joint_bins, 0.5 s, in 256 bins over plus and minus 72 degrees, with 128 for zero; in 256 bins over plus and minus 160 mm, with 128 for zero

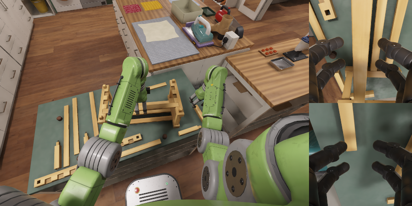R joints 24 2 42 64 135 135 12, 506 -362 90, 5 7 -100, -10 99 6, 36, tips 18 -26 146, 18 26 147, -18 26 147, -18 -26 146. L joints -28 -5 80 38 121 147 -36, 482 -17 202, 0 0 -100, 100 -9 0, 48, tips 19 32 147, 18 -32 146, -18 -32 146, -18 32 146. Torso joints 764. Base. Camera 103 -15 798, 54 -10 -84, -19 -98 0

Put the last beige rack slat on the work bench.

128 128 128 128 128 128 128 73 128 128 128 128 128 128 128 128 128 128 128 128 128 127 127 130 129 127 129 82 128 123 128 128 132 128 128 132 128 128 124 128 128 128 128 128
